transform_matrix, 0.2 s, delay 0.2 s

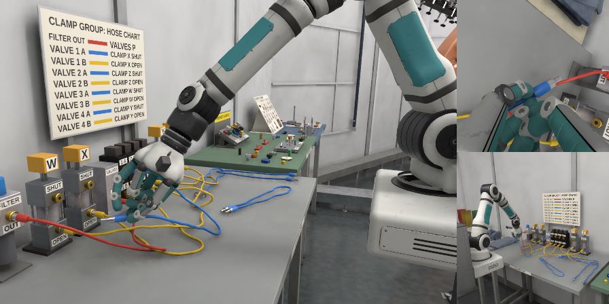R 594 308 131, 37 45 -81, 89 -42 17, 15, tips 0 -13 149, -20 6 93, 16 22 146, -5 3 147, 12 4 125. Base. Camera 159 806 393, 40 -89 -22, -91 -41 1
matrix: 0.264 0.892 0.366 0.594 0.790 -0.418 0.450 0.308 0.554 0.171 -0.815 0.131; gripper: 0.015; thumb: 0.000 -0.013 0.149; index: -0.020 0.006 0.093; middle: 0.016 0.022 0.146; ring: -0.005 0.003 0.147; little: 0.012 0.004 0.125
base: 0.000 0.000 0.000

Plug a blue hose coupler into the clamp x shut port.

matrix: 0.375 0.839 0.394 0.617 0.768 -0.519 0.376 0.283 0.520 0.161 -0.839 0.144; gripper: 0.000; thumb: 0.000 -0.004 0.144; middle: 0.015 0.021 0.146; ring: -0.002 0.000 0.144; little: 0.012 0.004 0.124
